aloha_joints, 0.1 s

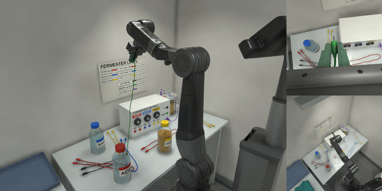R joints 6 14 49 -1 78 2, 589 -122 1394, 64 -9 -76, -14 -99 0, 12. Torso joints 430. Base. Camera -229 532 1537, 70 -63 -33, -68 -74 -3
[0.096, 0.237, 0.848, -0.024, 1.355, 0.038, 0.11, 0.430, 0.000, 0.000, 0.000]

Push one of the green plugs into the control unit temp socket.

[0.100, 0.242, 0.834, -0.009, 1.357, 0.018, 0.00, 0.430, 0.000, 0.000, 0.000]
